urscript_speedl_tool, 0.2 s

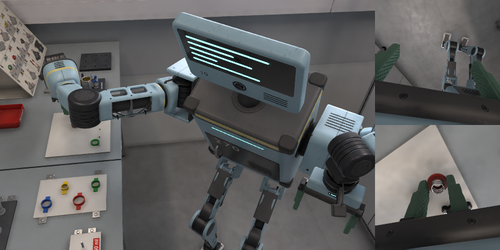R -448 899 1095, 1 100 0, 15 0 99, 28. L 339 707 485, 0 100 0, -85 0 53, 110. Base. Camera 951, 2 66 75, 100 -3 0

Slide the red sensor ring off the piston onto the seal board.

speedl(in_tool([0.010, 0.008, 0.083, 0.00, 0.00, 0.00]), a=5) # right
rq_move(252) # right
speedl(in_tool([0.000, 0.000, 0.000, 0.00, 0.00, 0.00]), a=5) # left
rq_move(0) # left
set_base([0.000, 0.000, 0.00])
